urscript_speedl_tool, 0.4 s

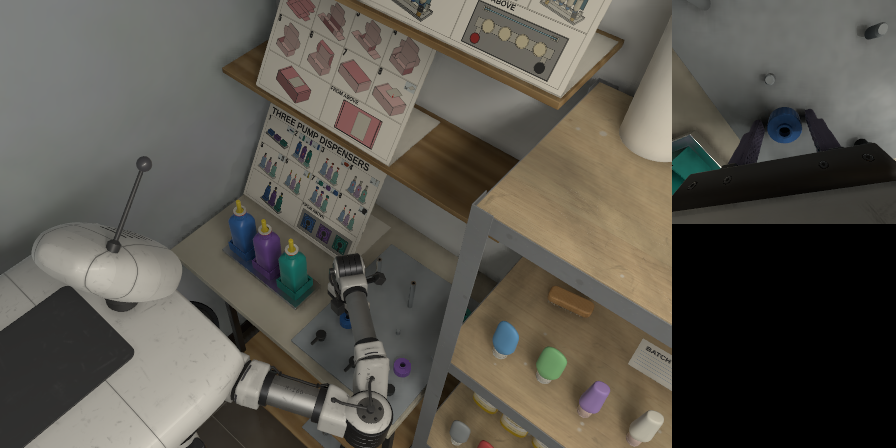R 23 1403 825, 0 100 0, 62 0 -79, 58. Base. Camera 1423, 0 78 63, 100 1 0

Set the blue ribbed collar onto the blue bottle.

speedl(in_tool([0.000, 0.000, 0.000, 0.00, 0.00, 0.00]), a=5)
rq_move(151)
set_base([0.000, 0.000, 0.000])
